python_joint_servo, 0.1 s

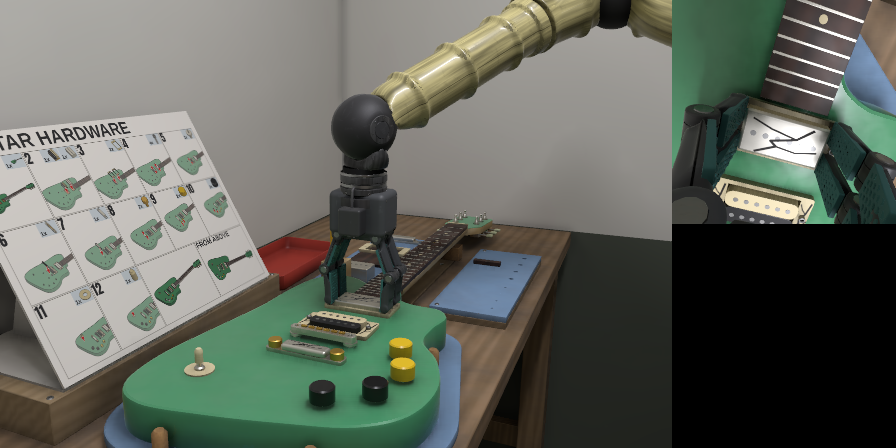R joints 122 46 46 108 -74 -65 -33, 717 -257 66, 0 0 -100, -99 11 0, 70. Torso joints 633. Base. Camera 469 568 379, 32 -92 -24, -94 -33 0
arm.servo_j([2.124, 0.795, 0.805, 1.885, -1.291, -1.138, -0.582])
arm.gripper.move(0.070)
torso.move(0.633)
base.move(0.000, 0.000, 0.000)

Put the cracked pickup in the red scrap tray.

arm.servo_j([2.127, 0.795, 0.806, 1.886, -1.288, -1.140, -0.583])
arm.gripper.move(0.062)
